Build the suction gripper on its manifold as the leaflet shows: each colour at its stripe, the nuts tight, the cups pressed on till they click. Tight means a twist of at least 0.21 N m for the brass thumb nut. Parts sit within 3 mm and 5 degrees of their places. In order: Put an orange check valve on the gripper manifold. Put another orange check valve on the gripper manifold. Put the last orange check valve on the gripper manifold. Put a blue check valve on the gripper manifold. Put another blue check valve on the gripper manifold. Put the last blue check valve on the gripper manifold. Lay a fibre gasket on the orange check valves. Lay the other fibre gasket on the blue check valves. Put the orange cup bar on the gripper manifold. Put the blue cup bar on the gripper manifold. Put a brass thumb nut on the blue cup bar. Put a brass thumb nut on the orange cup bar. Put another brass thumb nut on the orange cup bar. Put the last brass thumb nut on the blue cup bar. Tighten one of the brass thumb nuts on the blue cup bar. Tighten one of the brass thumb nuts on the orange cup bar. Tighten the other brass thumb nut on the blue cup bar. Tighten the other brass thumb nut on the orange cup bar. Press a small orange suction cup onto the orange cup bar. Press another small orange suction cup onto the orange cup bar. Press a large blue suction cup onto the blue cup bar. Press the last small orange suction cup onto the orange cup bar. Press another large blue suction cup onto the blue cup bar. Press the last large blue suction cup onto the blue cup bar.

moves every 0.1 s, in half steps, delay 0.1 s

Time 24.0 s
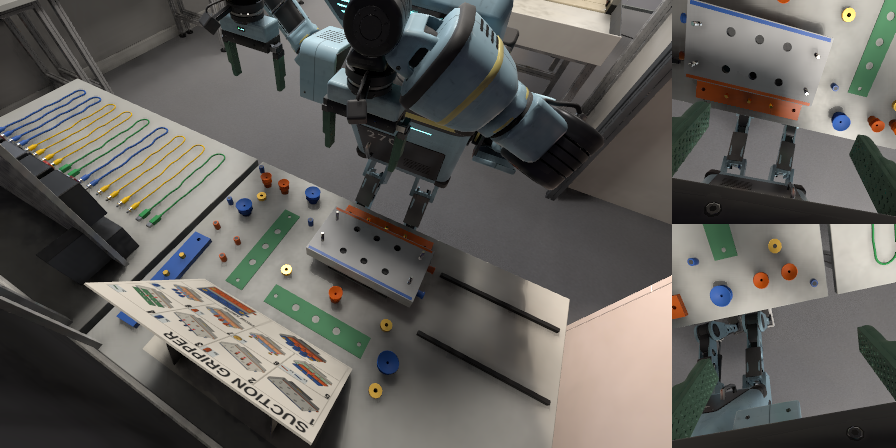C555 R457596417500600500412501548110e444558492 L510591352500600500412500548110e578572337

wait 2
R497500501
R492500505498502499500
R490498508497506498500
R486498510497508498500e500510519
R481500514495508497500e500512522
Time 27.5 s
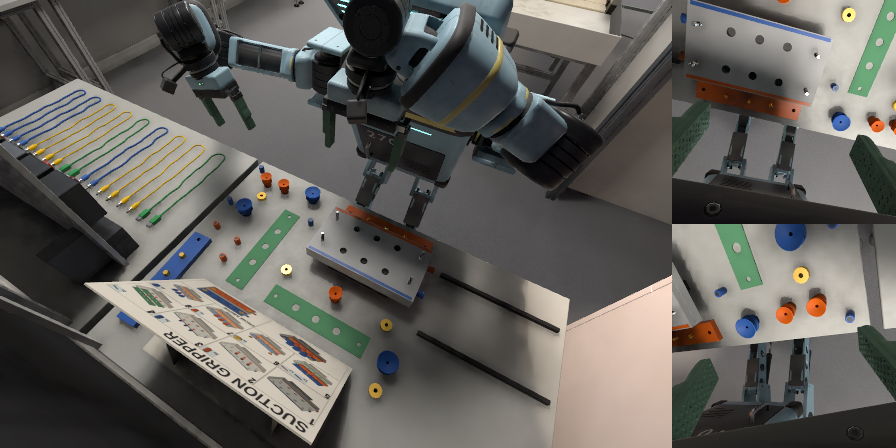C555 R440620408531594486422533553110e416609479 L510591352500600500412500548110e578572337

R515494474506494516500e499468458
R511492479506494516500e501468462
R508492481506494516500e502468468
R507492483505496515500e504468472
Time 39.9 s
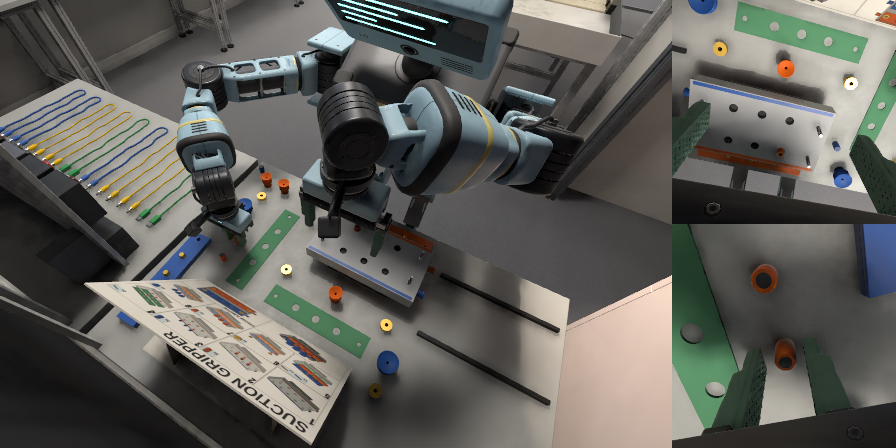C555 R436676360499600500413499548026e419611434 L502606319500600500412500548110e574576337

hold
hold
hold
R502480501
R507456500
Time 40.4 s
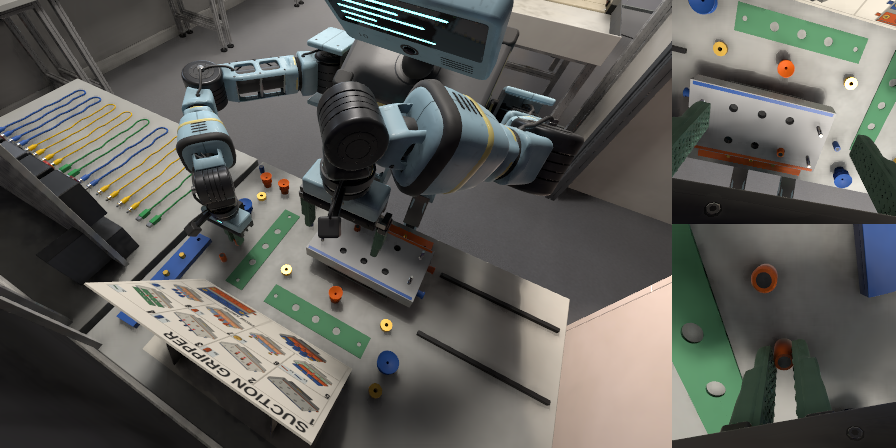C555 R436676360499600500413499548014e419611434 L502606319500600500412500548110e574576337

R523436498
R540426497500504500500
R563428496500508500500e511462479
R583438494500510500500e518464469
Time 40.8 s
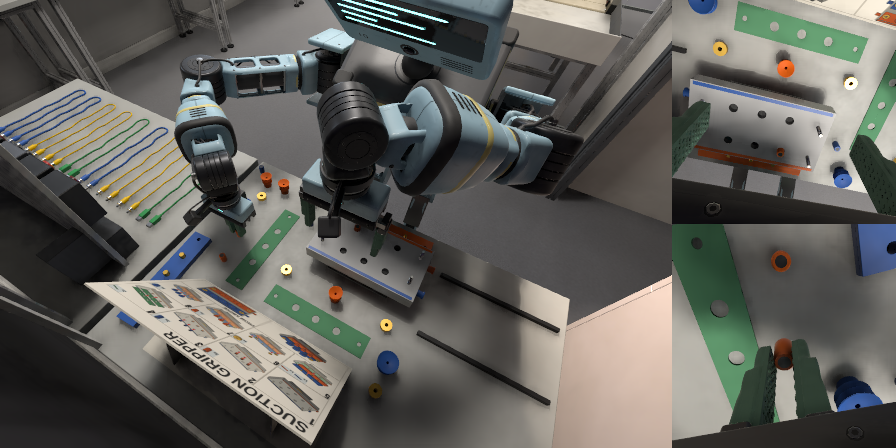C555 R441663360500600500413500549014e419606434 L502606319500600500412500548110e574576337

R594450495500510500500e522468462
R600460494501512498500e527472455
R603470493501512498500e532474451
R605476492500510500500
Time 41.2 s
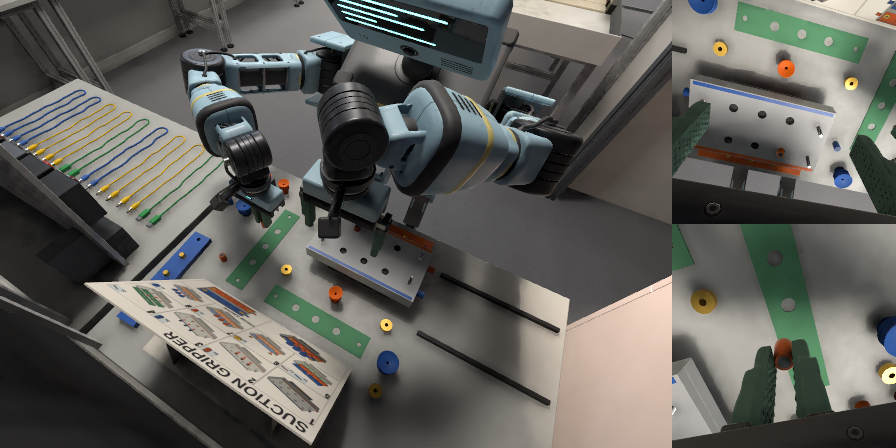C555 R464650358500600500418500557014e426597423 L502606319500600500412500548110e574576337

R604484494500510500500
R605484492498512499500
R605488492498512499500
R607490493500510500500e557480442
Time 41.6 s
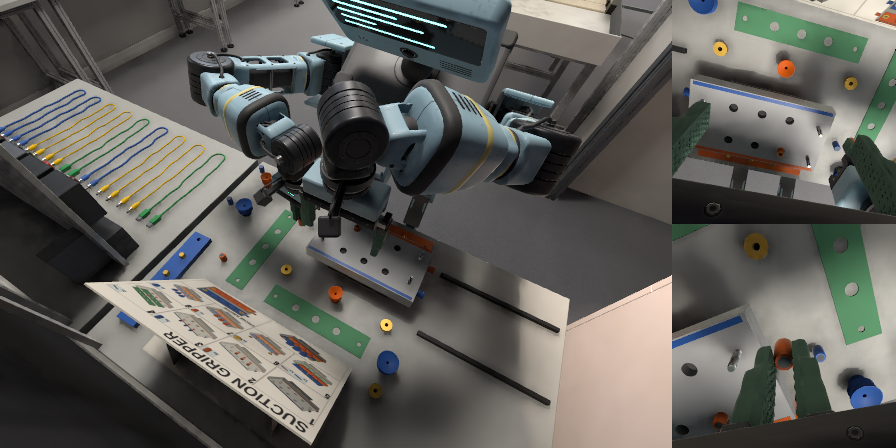C555 R484647356500600500422500563014e433595413 L502606320500600500412500548110e573577337

R608494492500510500500e563478443
R608498492498512499500e566482447
R607506493498512499500e569490449
R601510492498510499500e571492453
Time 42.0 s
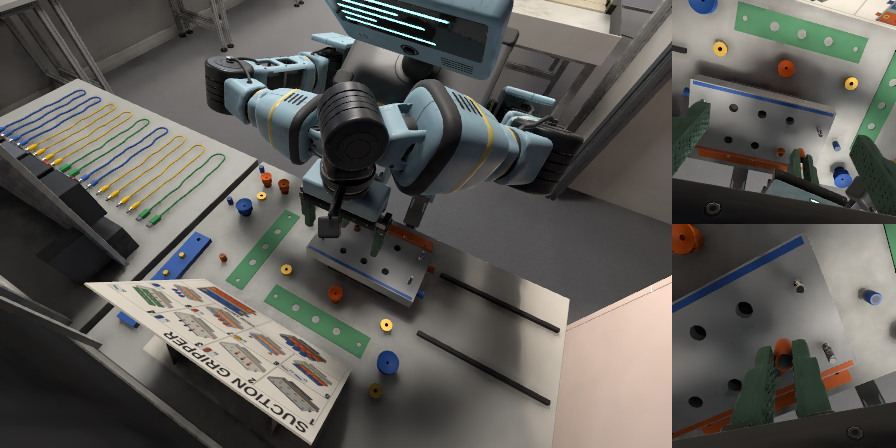C555 R508646355499600500428499570014e447590401 L502606319500600500412500548110e574576337

R583522494500508500500
R560528496500508500500
R533528497
R513522499499502497500
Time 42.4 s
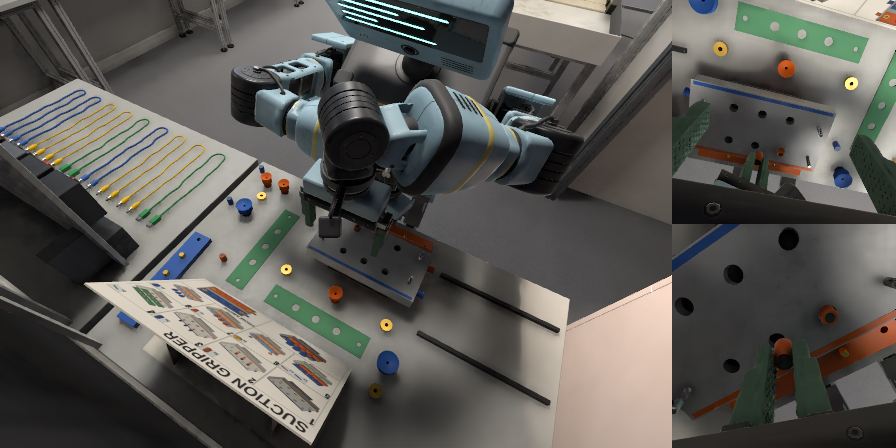C555 R527650353499600500433499575014e461590392 L502606319500600500412500548110e574576337

R503512499
R500504500
hold
hold
R500510500
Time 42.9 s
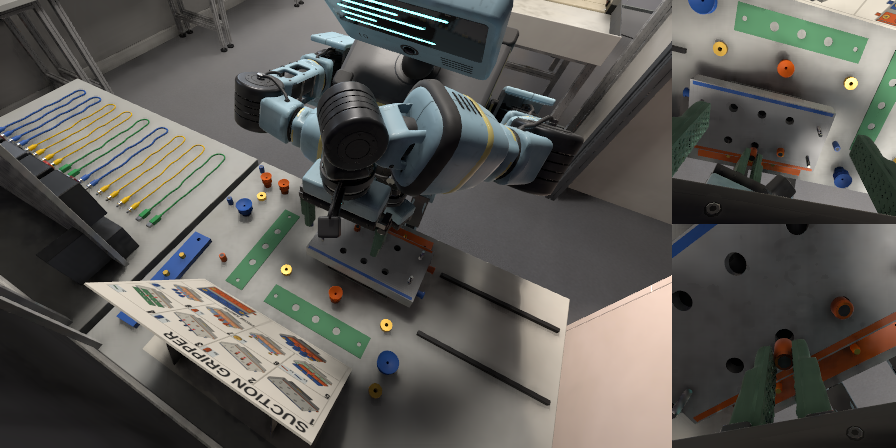C555 R529653353500600500434500575014e461592391 L502606319500600500412500548110e574576337

R497520501503500499500
R497524501
R500522500
R500522500
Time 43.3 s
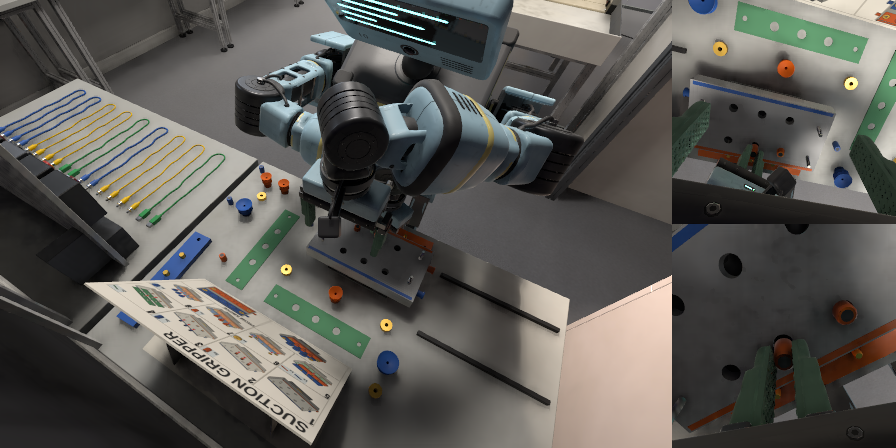C555 R528657353501600501434499575014e461595390 L502606319500600500412500548110e574576337

R500520500
R500512500
R500506500
R500504500
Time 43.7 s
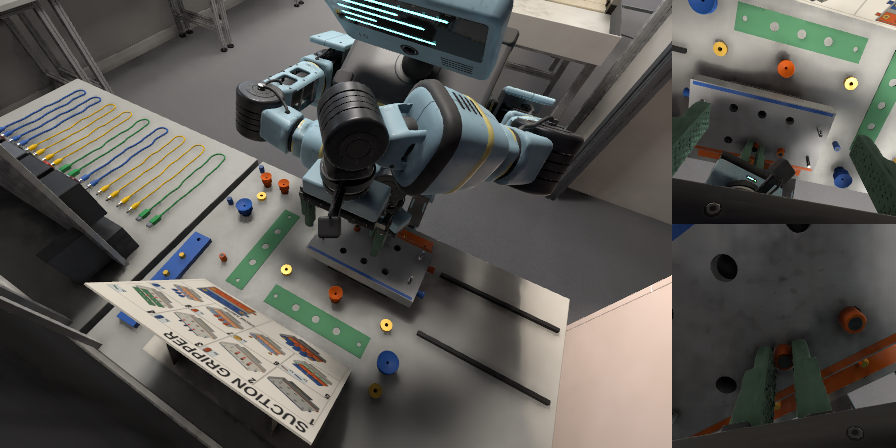C555 R528660353500600501434499575014e461597390 L502606319500600500412500548110e574576337

hold
hold
R500502500500500500514
hold
hold
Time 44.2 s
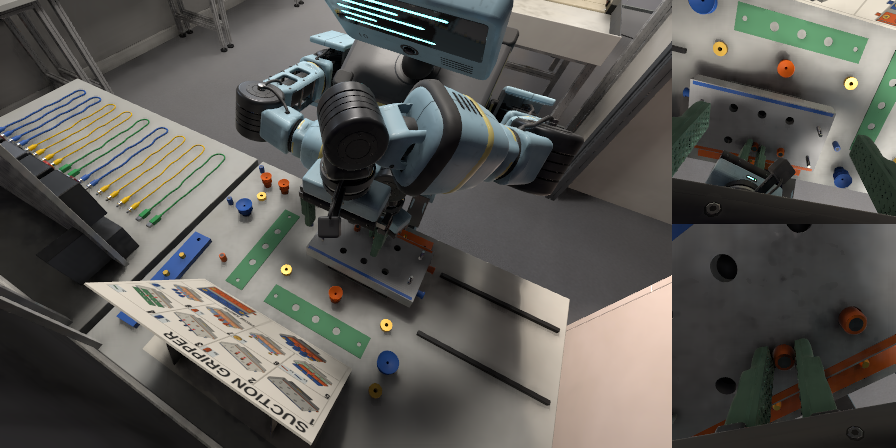C555 R528660353500600501434499575026e461597390 L502606319500600500412500548110e574576337

hold
R500490500
R500472500
R500454500
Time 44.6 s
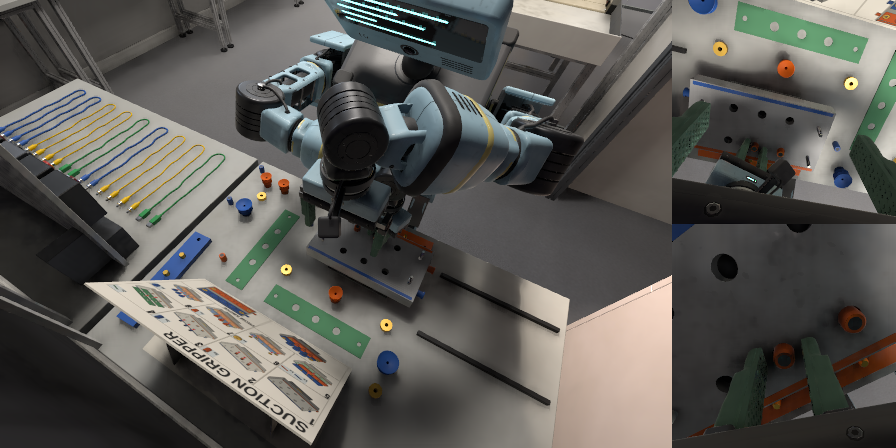C555 R528659353500600501434499575028e461597390 L502606319500600500412500548110e574576337

R500446500499500502500e503464509
R501450498
R501466498
R500482500
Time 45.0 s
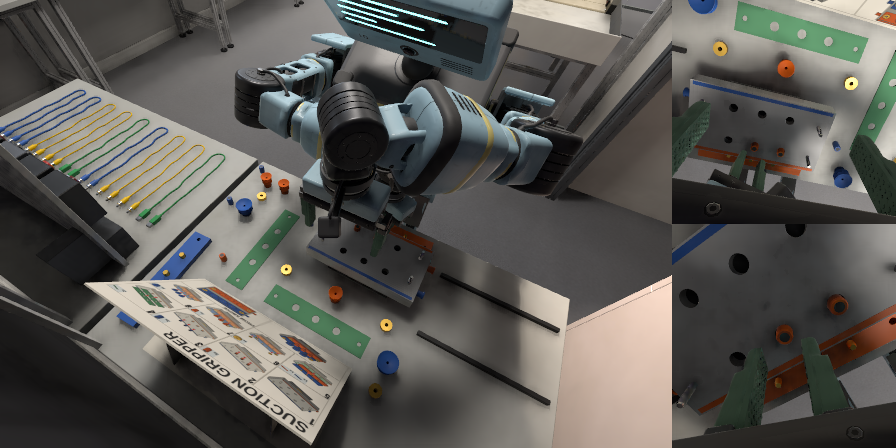C555 R528648353500600500434500575028e462590391 L502606320500600500412500548110e574576337

hold
hold
hold
B499498497
B498494488
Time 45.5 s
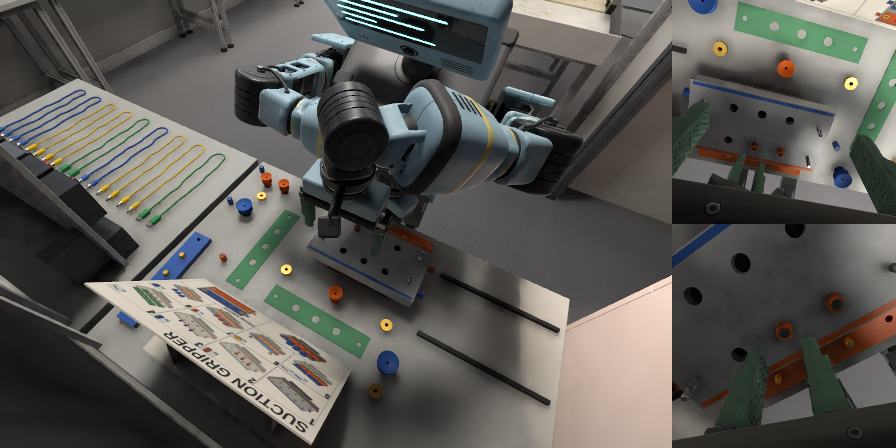C555 R528647353500600501434499575028e462589391 L502606319500600500412500548110e574576337

B496487476
B493480464
R495498504498500499500 B491475454
B489471446
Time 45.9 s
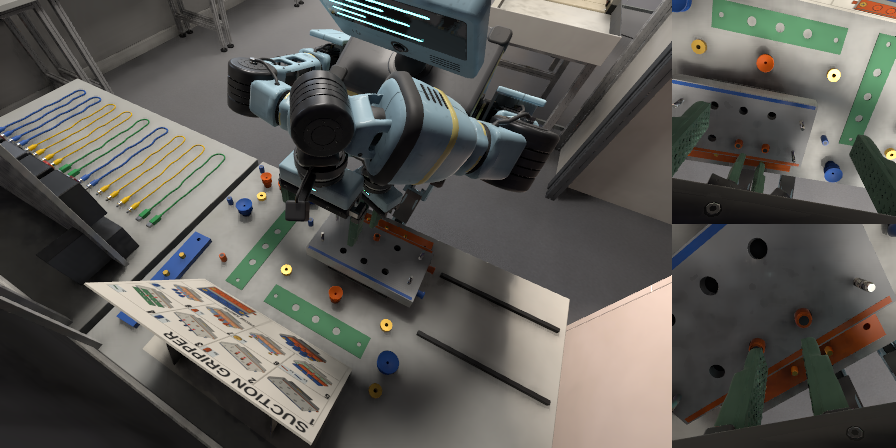C555 R519647359500600501439499579028e455589402 L491606327499600500416499554110e563576340

B488469441
B487468439
B487468439
B488469442
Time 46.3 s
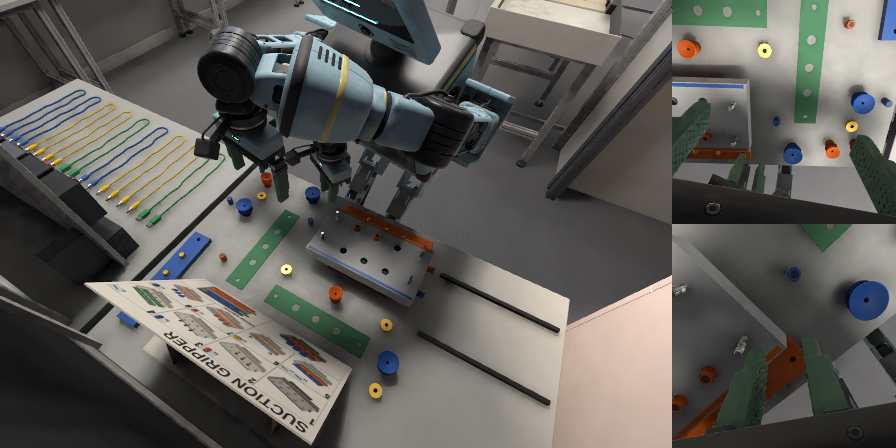C555 R492647383500600500456500590028e436589442 L458606357500600500428500569110e528576357

B489472448
B491477457
B494482467
B496488478
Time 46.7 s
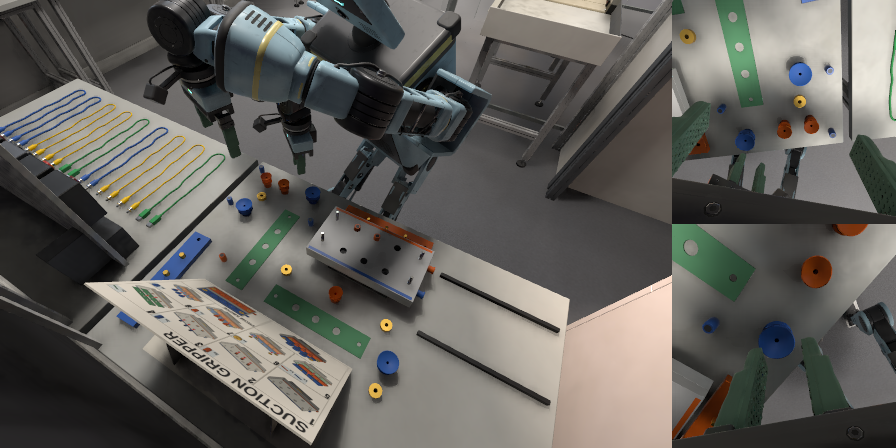C555 R475647404500600500470500595028e429589467 L438606384500600500439500579110e509576371

R501502496 B498495490
hold
hold
hold
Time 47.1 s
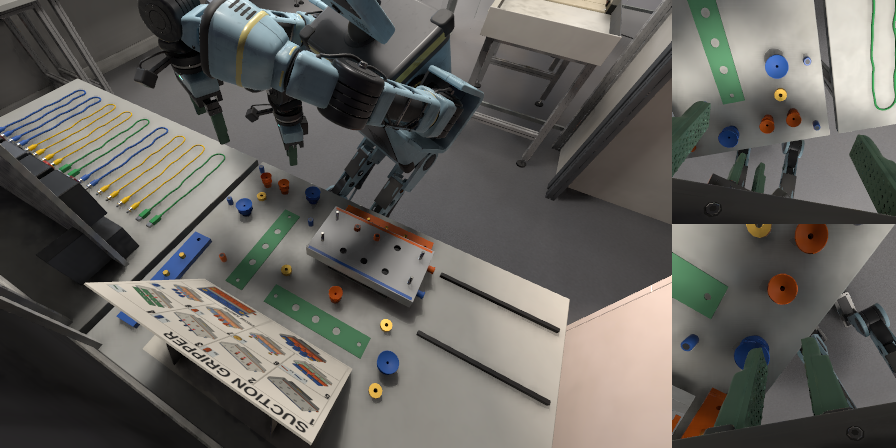C555 R473647408500600500473500596028e429589471 L435606389500600500442500581110e506576373

hold
hold
hold
hold
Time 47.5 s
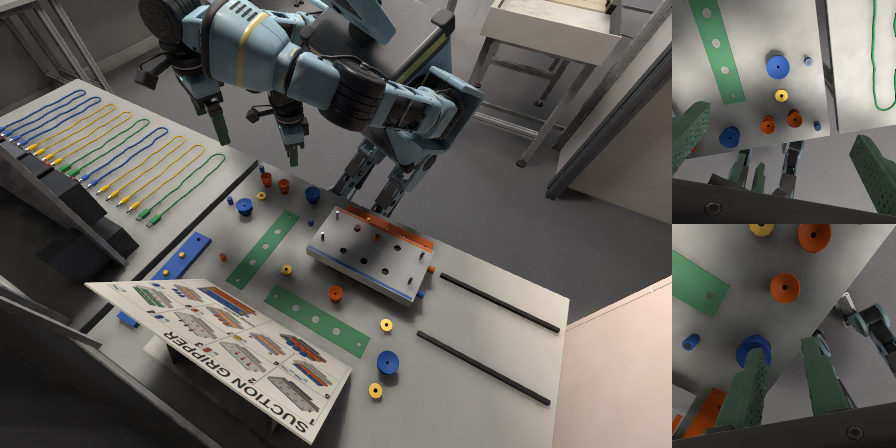C555 R473647407500600500473500596028e429589471 L435606388500600500441500581110e507576373

hold
hold
R487508508500500500505 L498514484500496500460
R474516519 L496532466500490500460
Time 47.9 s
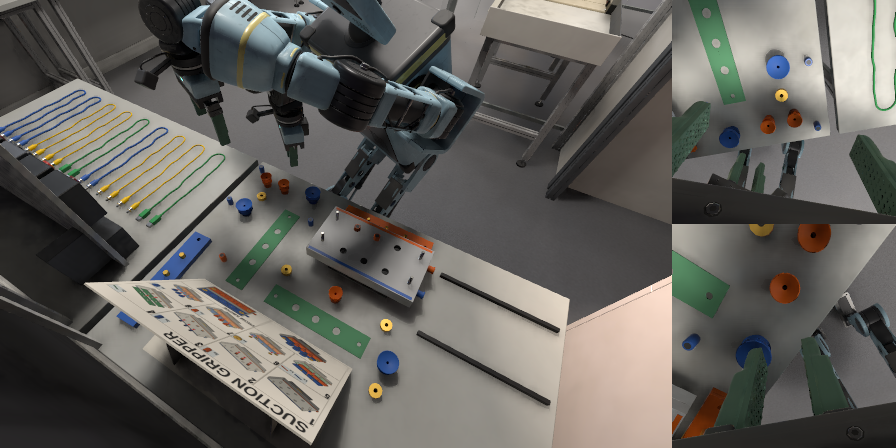C555 R472647407500600500473500596028e429589471 L435606388500600500441500581110e507576373

R460526529 L493550448500486500460
R450530537 L492564435500482500460
R441534543500500500505 L490572427500480500460
R437538545501500498505 L490574424500478500467
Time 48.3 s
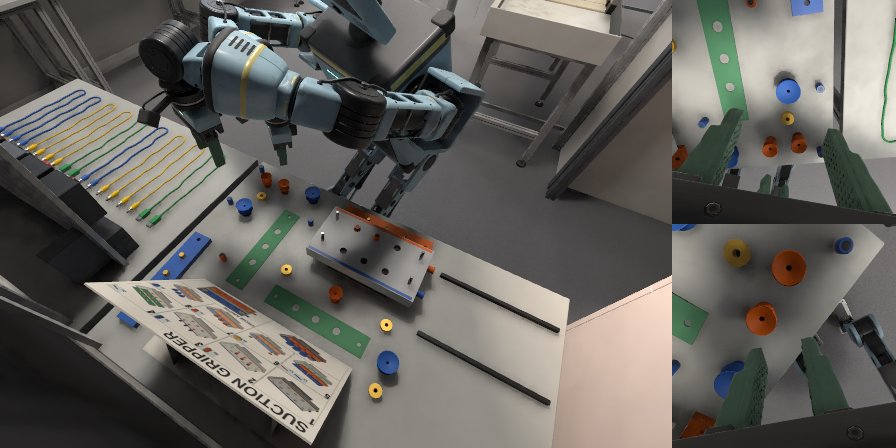C555 R461654416500600500473500596033e421594481 L433620373500600500431500572048e508584366

R437538545501500498497e466520559 L491576422500478500500
R441536543e471514560 L492580425500478500500
R450530537 L493586431498478499500
R460524529 L492588440498478499500
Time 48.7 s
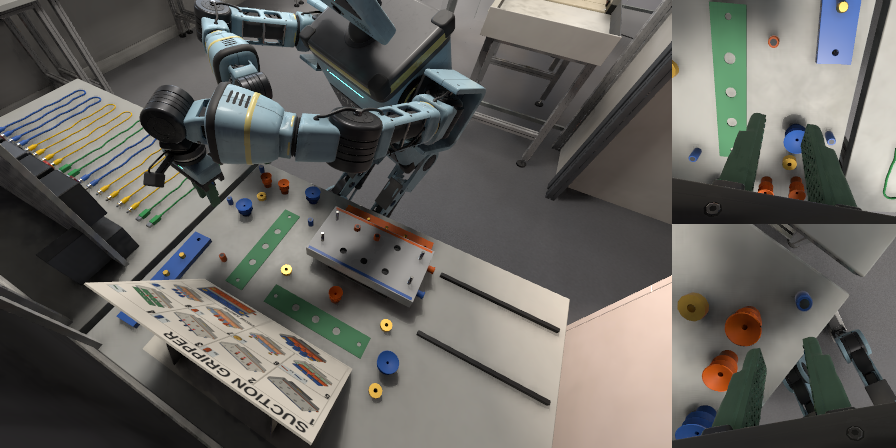C555 R448662425501600500473500596030e414598493 L431637357500600500419500559030e507594362

R472516520 L495596449500478500500
R482510512 L496596459499478502500
L497586472500482500500
L498568484500486500500
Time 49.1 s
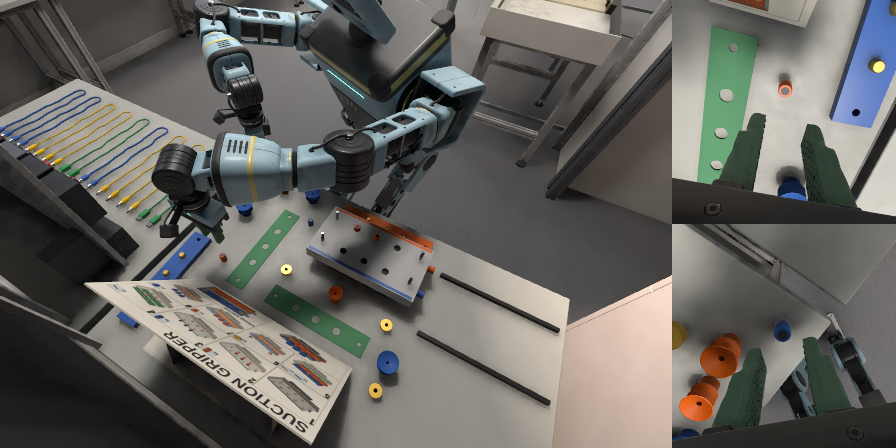C555 R444664428500600500473500596030e413600497 L430656348500600500412500547030e506602360

L499546494499490502500
L501528498499494502500
L500512500
hold
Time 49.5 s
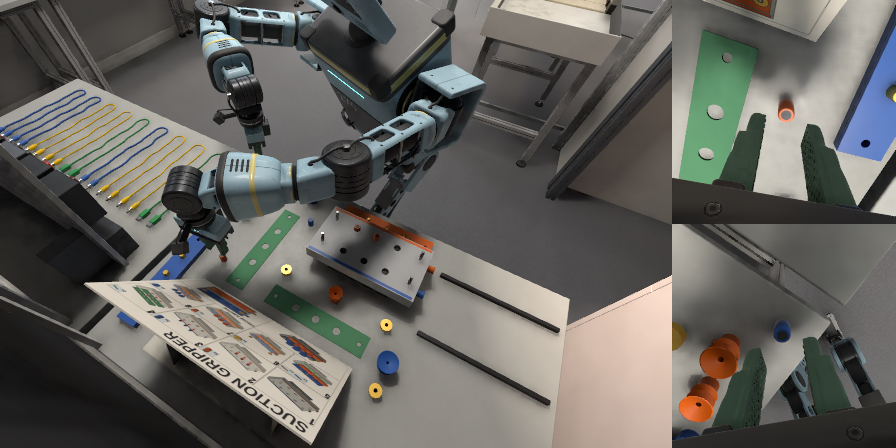C555 R444664428500600500473500596030e413600497 L429665347500600500409500541030e506608359

hold
hold
R500518500 L499516502
R498536499 L498534503
R498546499 L498546503
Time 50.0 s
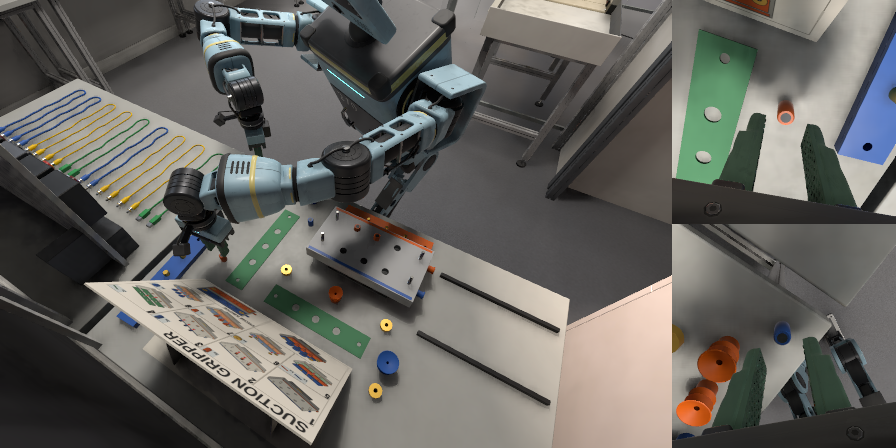C555 R444667428500600500473500596030e412601497 L429667347500600500409500541030e506609359

R499544497 L498542503
R500532500 L499532502
R500520500 L500518500
L500508500
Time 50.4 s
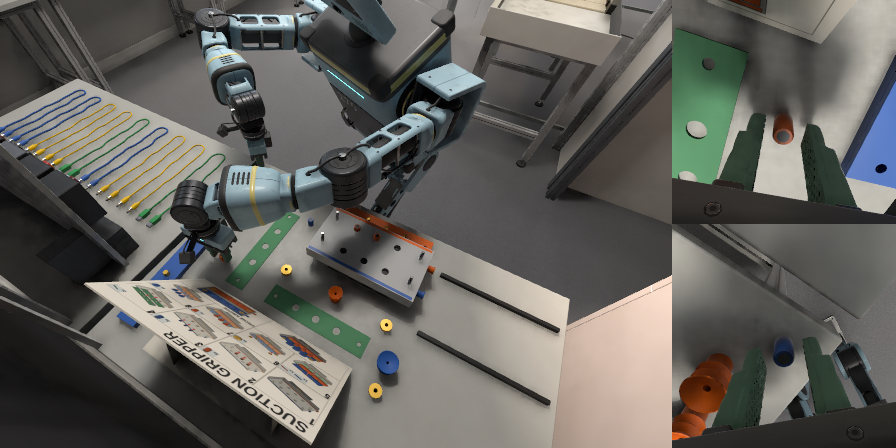C555 R444675428500600500473500596030e412606496 L429675348500600500409500541030e505613360

hold
R500500500
R500500500500500500477 L500500500500500500478
hold
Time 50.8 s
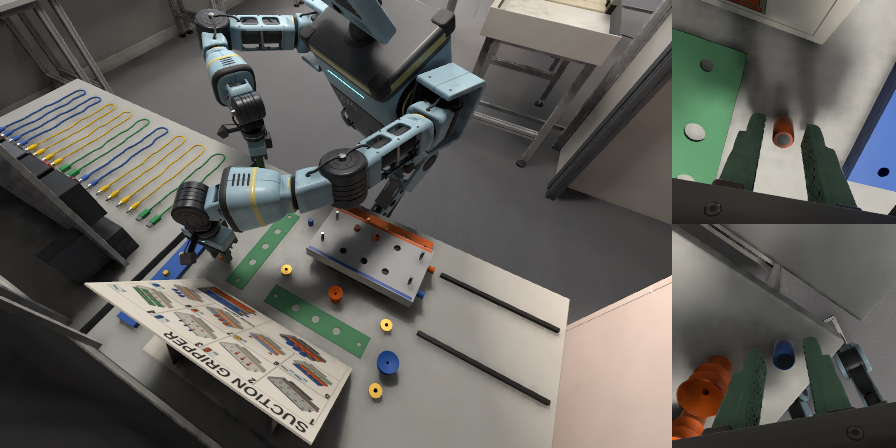C555 R444676427500600500473500596020e412607496 L429676348500600500409500541021e505614360

hold
hold
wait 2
L502480501
L504458501
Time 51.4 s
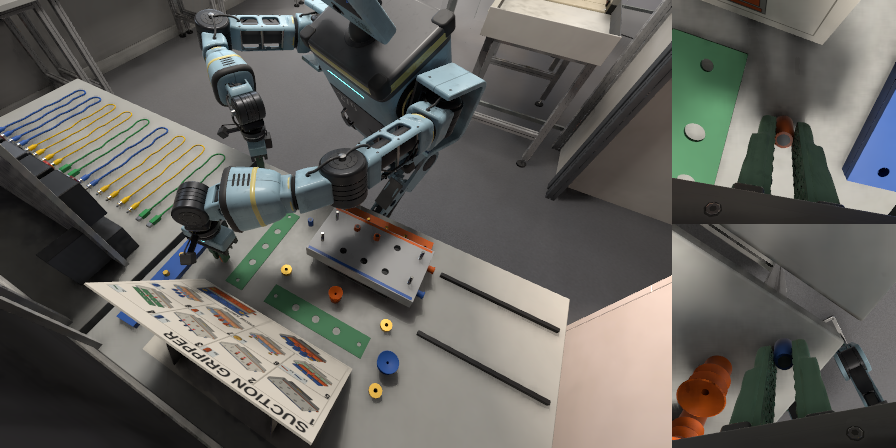C555 R444676427500600500473500596014e412607496 L429676348500600500409500541014e505613359

L514434500
L529420500e528448475
Re500494500 L550420500e553442463
L572430499
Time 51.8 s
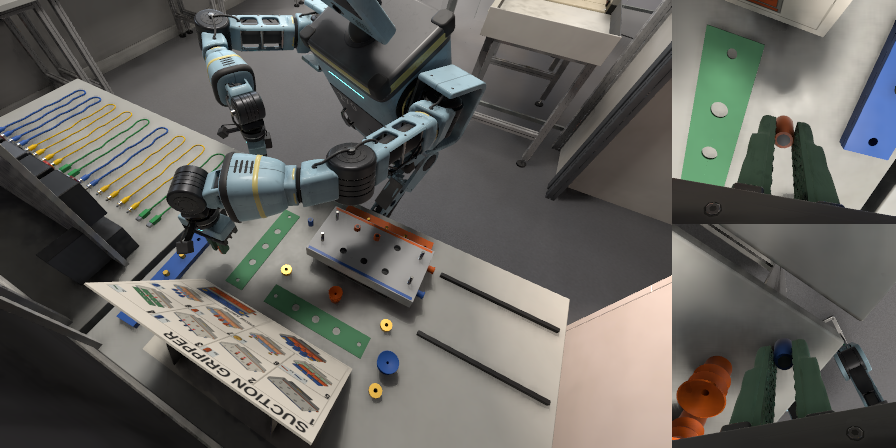C555 R444676427500600500473500596014e412607496 L432663348499600500409500541014e509606356

L587442499
L595456500
L598468500
L603478500
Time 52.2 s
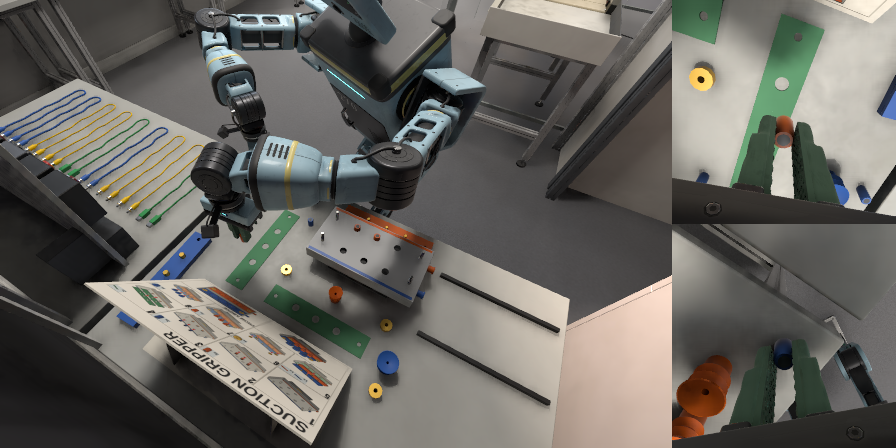C555 R444676427500600500473500596014e412606496 L450650348499600499409499541014e528597345

L604484501
L604490501
L605494500e600500482
L605496500
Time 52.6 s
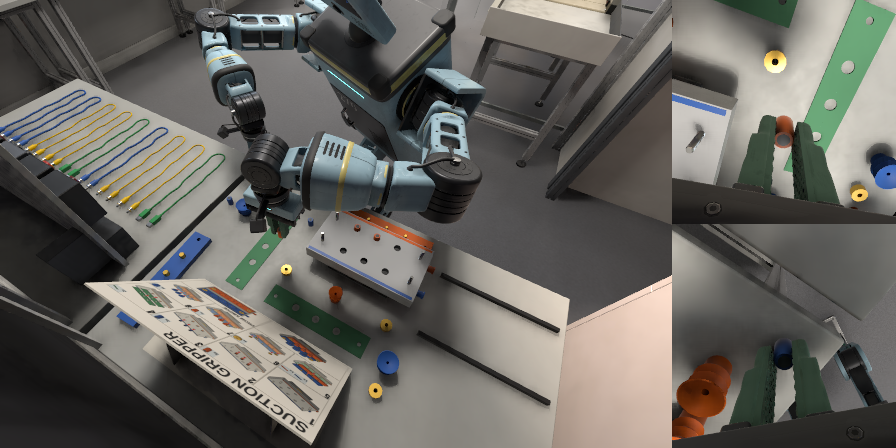C555 R444676427500600500473500596014e412606496 L473646348499600500409499541014e550596338

L605500500
L604502499
L605502500
L605502500
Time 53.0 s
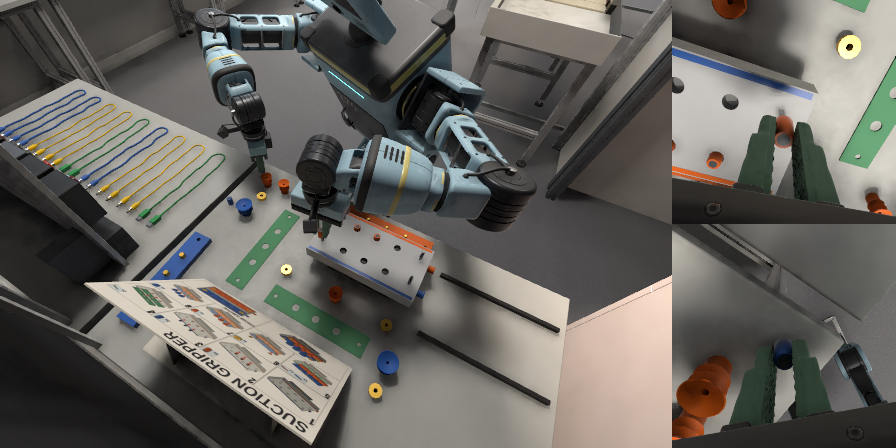C555 R444676427500600500473500596014e412606496 L498646347499600500409499541014e578601336

L605504500
L605506500
L605510500
L603512500
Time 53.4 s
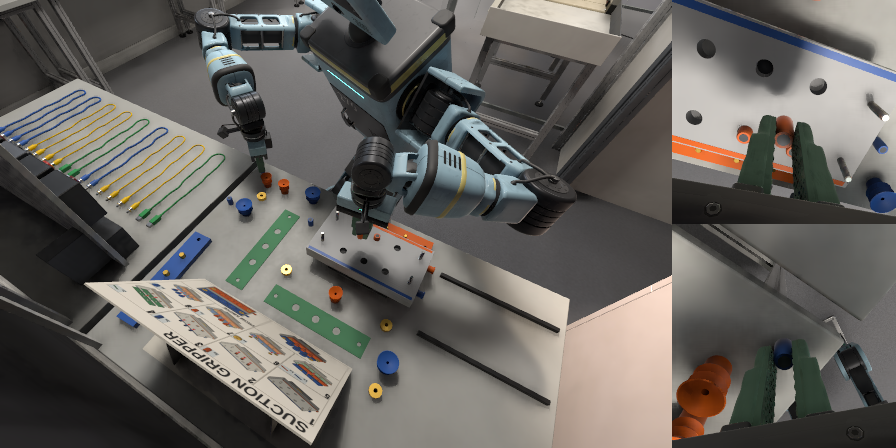C555 R444676427500600500473500596014e412606496 L519647347499600500409499541014e595607340

L587512499
L565514499
L542514499
L523514498
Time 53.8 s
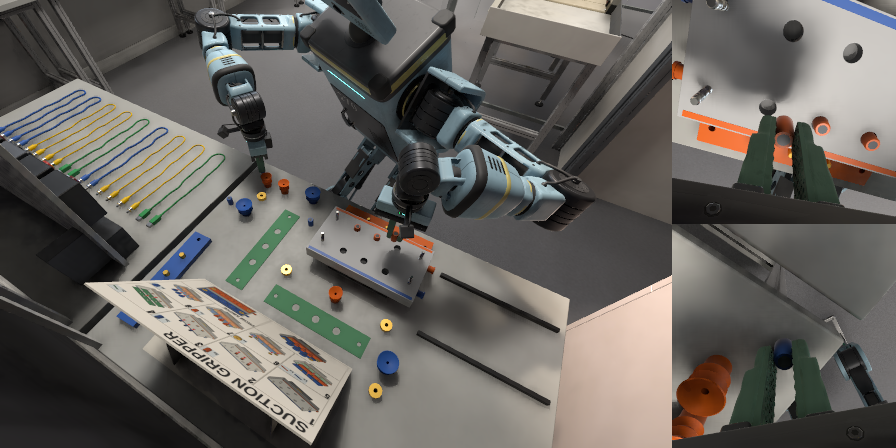C555 R444676428500600500473500596014e412606496 L537649347499600500409499541014e612615348

L510508499
hold
hold
L497518498
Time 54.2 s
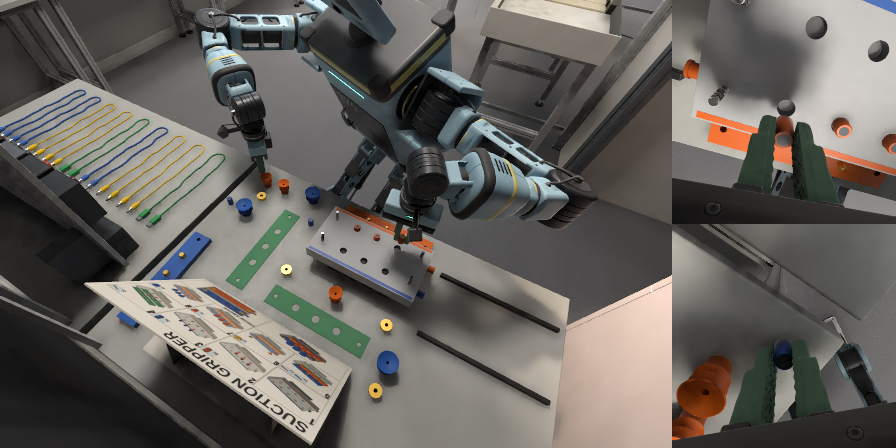C555 R444676427500600500473500596014e412606496 L540651347500600500409500541014e615616350

L495536497
L497536498e502510504
L500528500e506512506
L500520500
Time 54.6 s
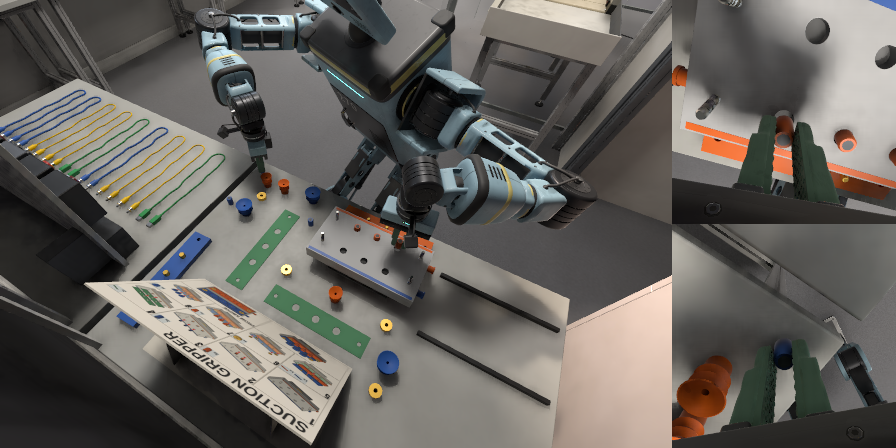C555 R444676427500600500473500596014e412606496 L540658347500600500409500541014e616618351

L500518500
L500514500
hold
hold
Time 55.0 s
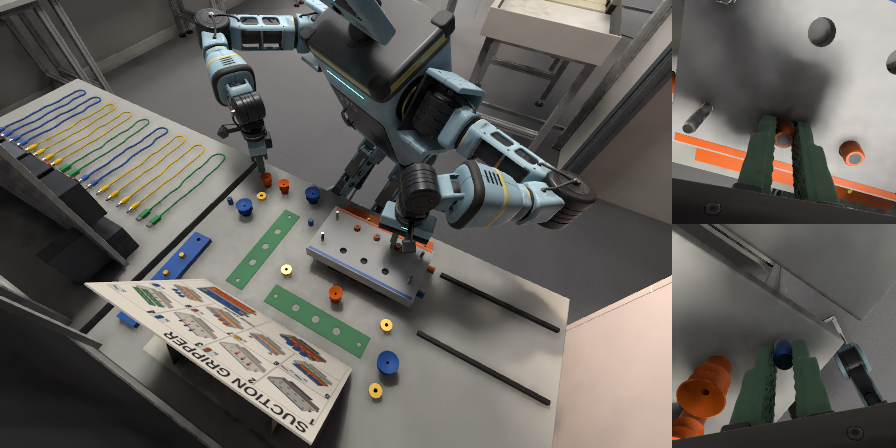C555 R444676427500600500473500596014e412606496 L540661347500600500409500541014e616618351

L500500500
hold
hold
L500500500500500500514
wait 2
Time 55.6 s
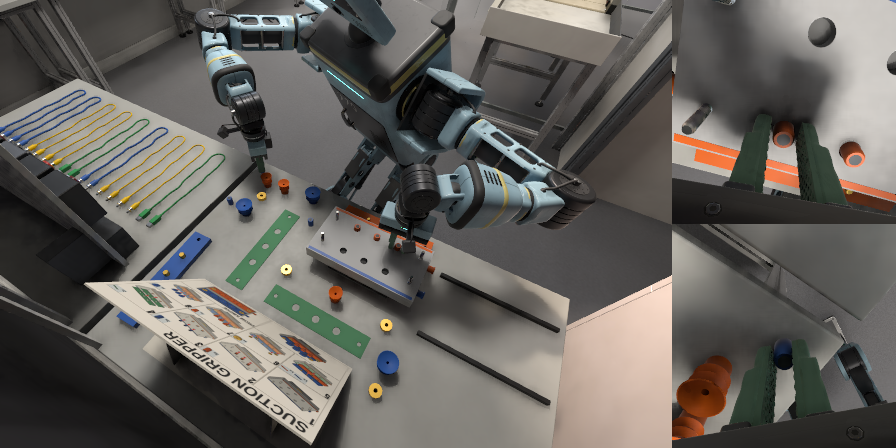C555 R444676427500600500473500596014e412606496 L540661347500600500409500541028e616618351

hold
L498490499
L496472502
L483454508
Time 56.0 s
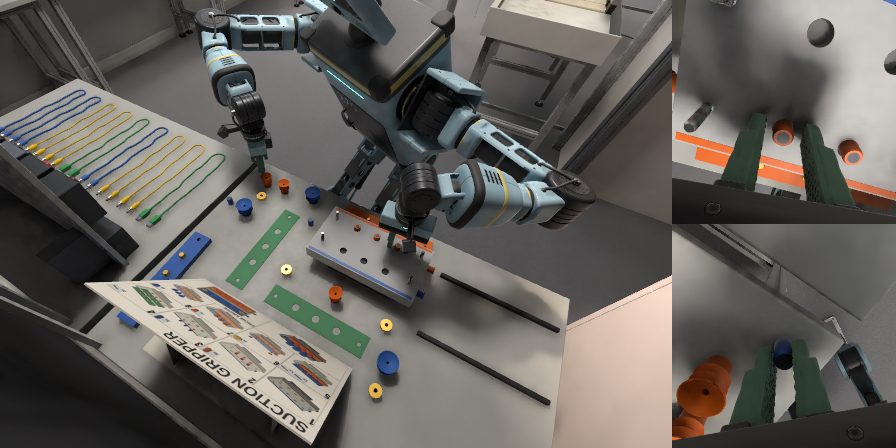C555 R444676427500600500473500596014e412606496 L539658347500600500409500541028e616618351

L464440519
L441444531500500500505
L423458541
L413474546e409446460
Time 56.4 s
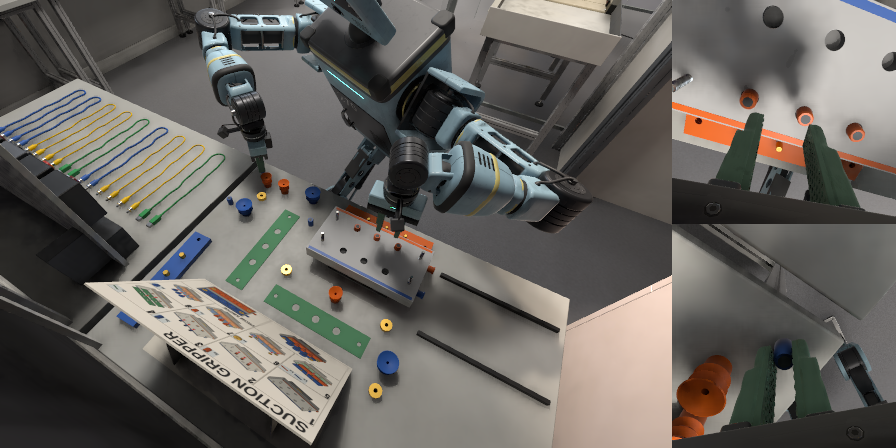C555 R444676427500600500473500596014e412606496 L528647353500600500409500541033e602610343

L412486547500500500497e405446466
L410494546e399448475
L411504549
L411510549
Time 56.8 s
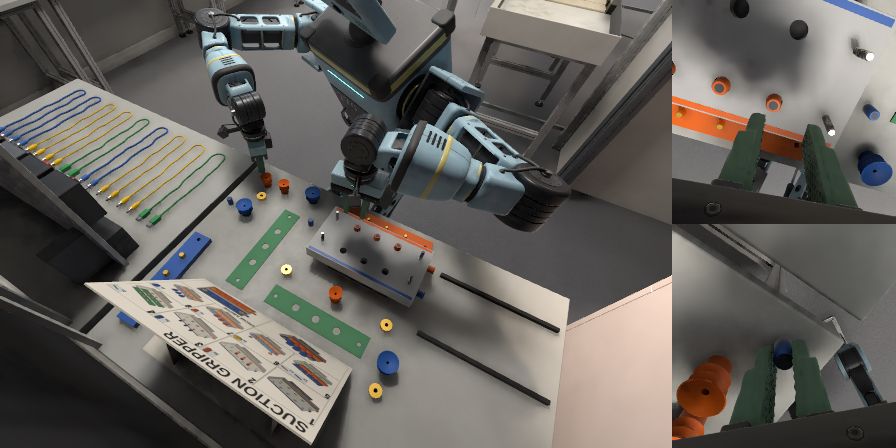C555 R444676427500600500473500596014e412606496 L510645362500600499409501541030e586601338

L412520547
L417536543e402484500
L425554537
L444564528
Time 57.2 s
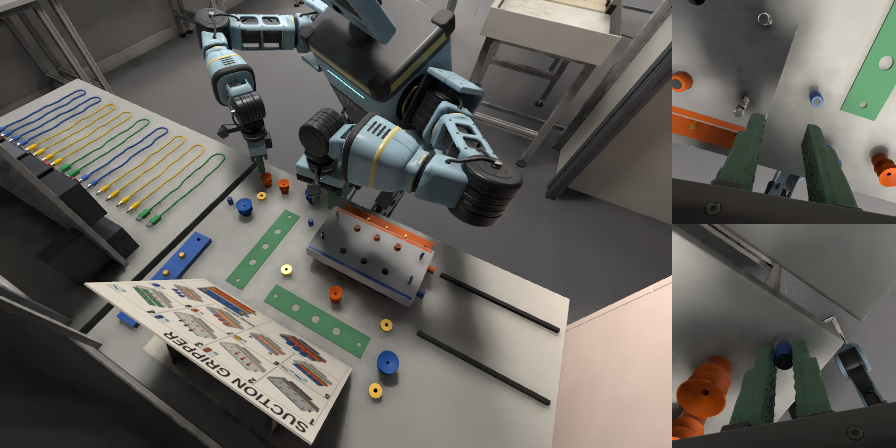C555 R444676427500600500473500596014e412606496 L492651373500600500409501541030e562595336

L467564517
L486552507
L496536502
L500518500
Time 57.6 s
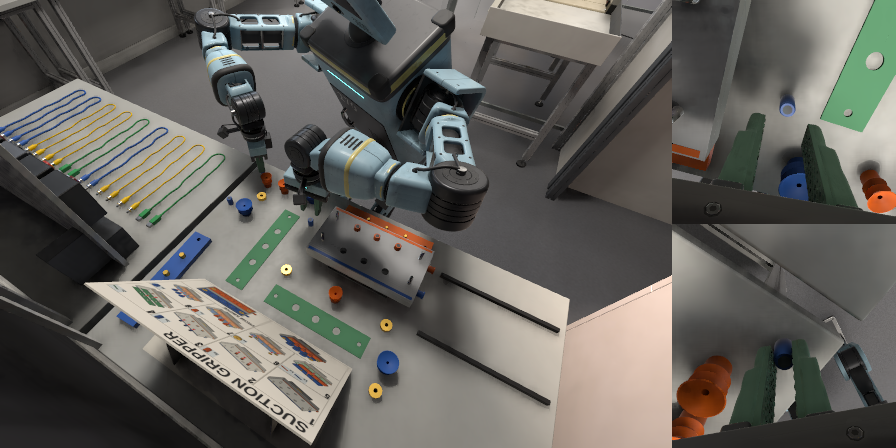C555 R444676427500600500473500596014e412606496 L485663376500600500409500541030e551599337

L501508498
hold
L500500500
hold
L499508502
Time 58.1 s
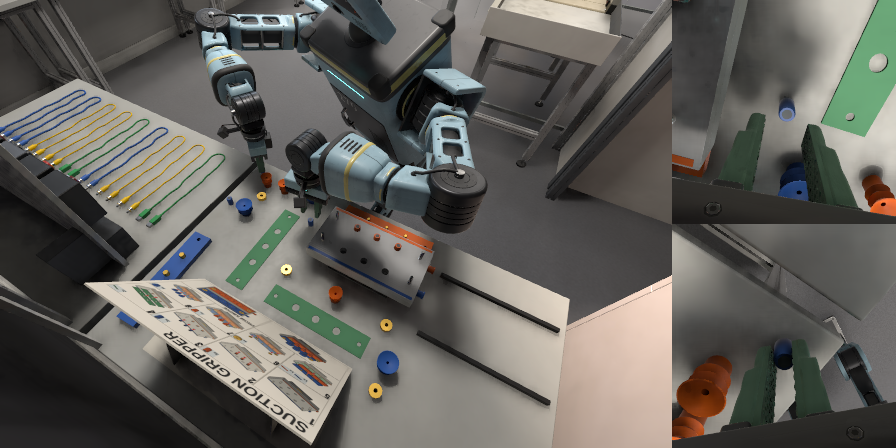C555 R444676427500600500473500596014e412606496 L485665376500600500409500541030e551601336

L499526502
L497540501e494512498
L496546502e488514500
L496538502
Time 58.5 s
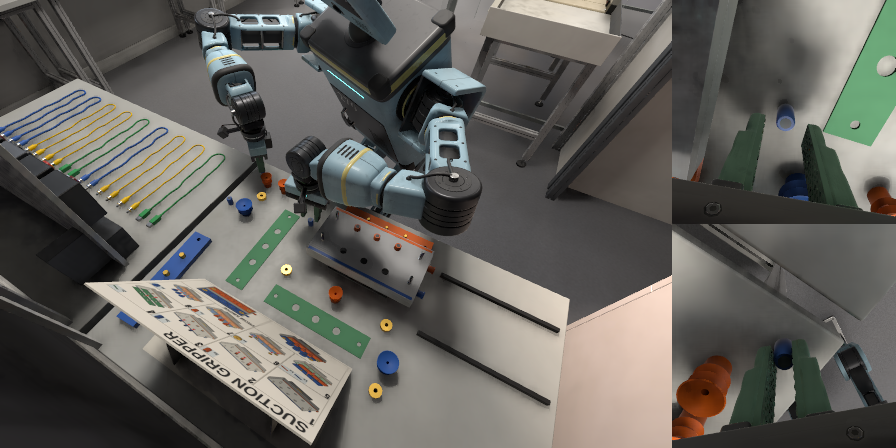C555 R444676427500600500473500596014e412606496 L485672377500600500409500541030e549603336

L499526502
L500512500
hold
hold
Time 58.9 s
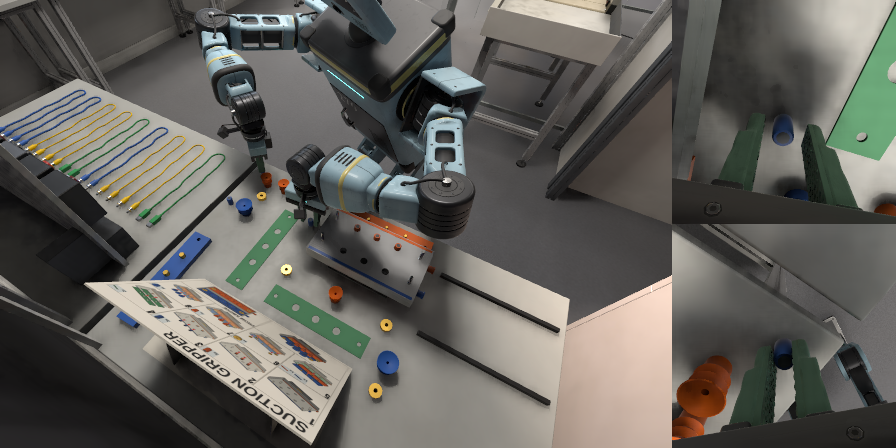C555 R444676427500600500473500596014e412606496 L485676377500600500409500541030e549605336

L500500500500500500477
hold
hold
hold
hold
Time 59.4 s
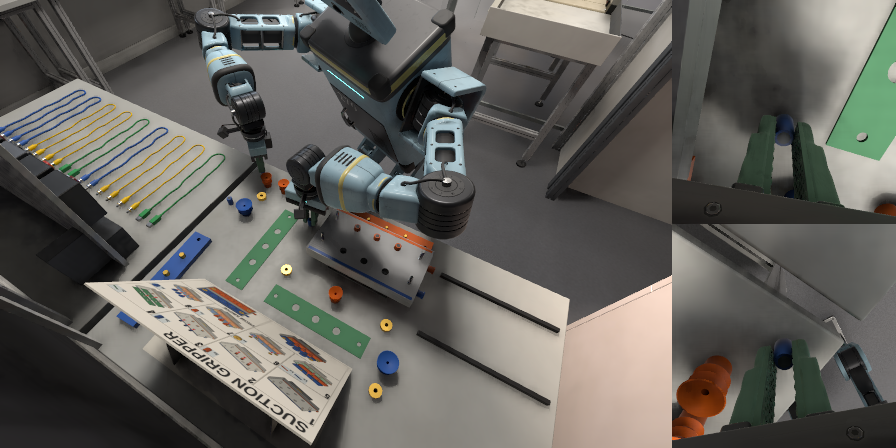C555 R444676427500600500473500596014e412606496 L485676377500600500409500541014e549605336

hold
R500480500 L500484500
R500456500 L501466498
R502430497 L503444495
R505412492 L504430491
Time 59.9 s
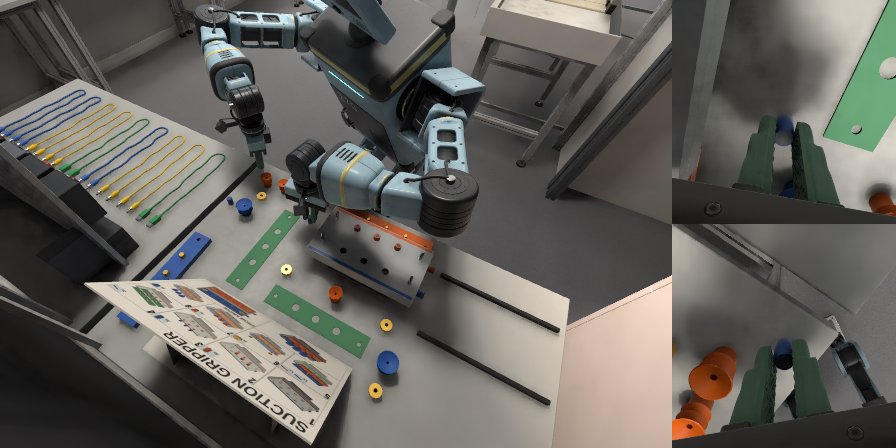C555 R444667427500600500473500596014e412602497 L485669376500600500409500541014e550603336

R507400486e513444494 L504422483e518464505
R508400484 L505420474e524464504
R510414485 L507420471e527470503
R509434487 L508424469e524474504
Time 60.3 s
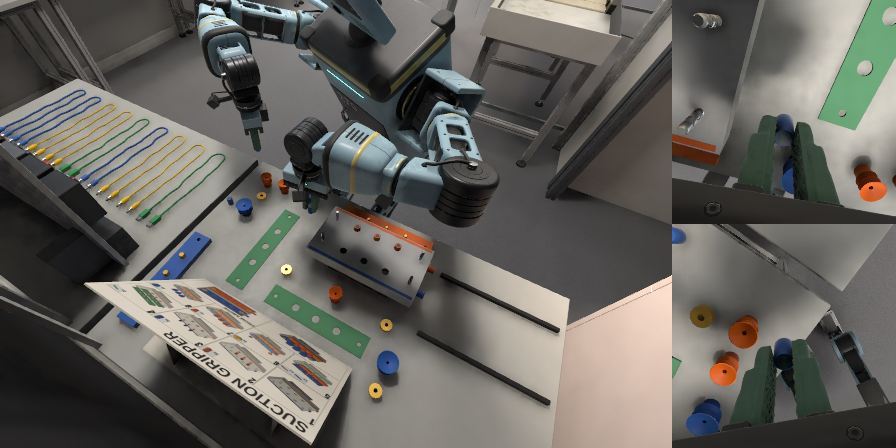C555 R446646424500600500473500596014e416590495 L486651372500600500409500541014e556595337

R504456491 L507438471e519480503
R502474494 L505450477
R502490497 L503468485
R501496498499500502500 L501480491
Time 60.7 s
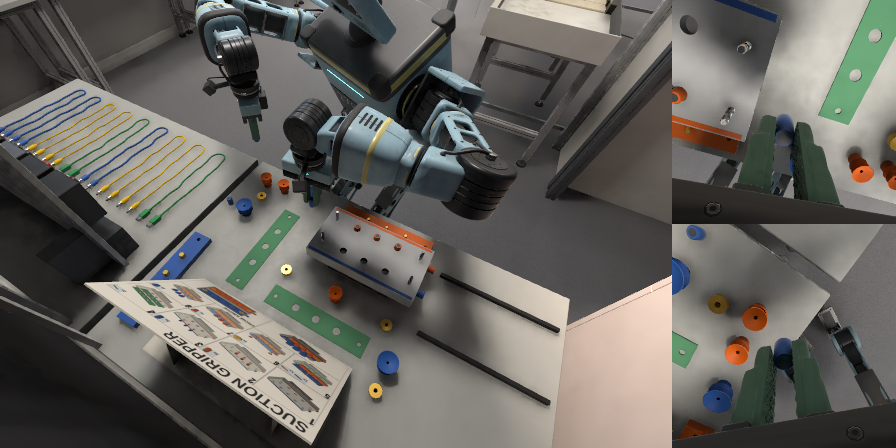C555 R447639423501600500472500596014e417587494 L487640367500600500409500541014e559592337

L501492496
L501498498
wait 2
B500500501
B502501507
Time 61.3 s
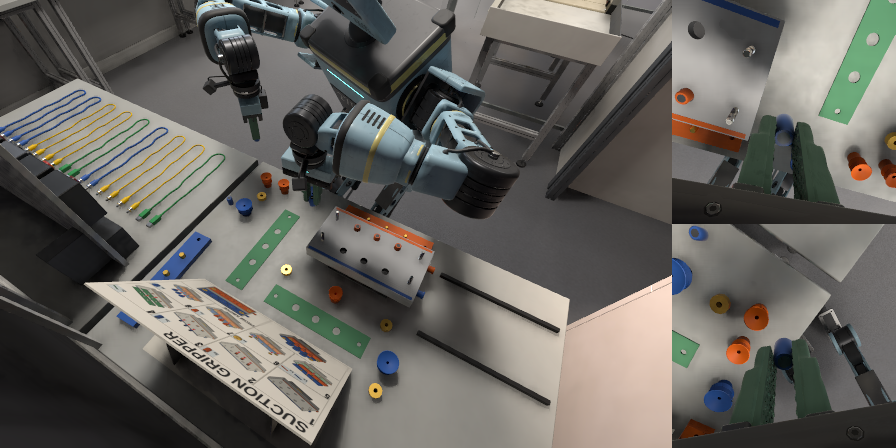C555 R447639423500600500472500596014e417587494 L488639366500600500409500541014e559592337

B504503518
B507505531
B509506544
B512508554
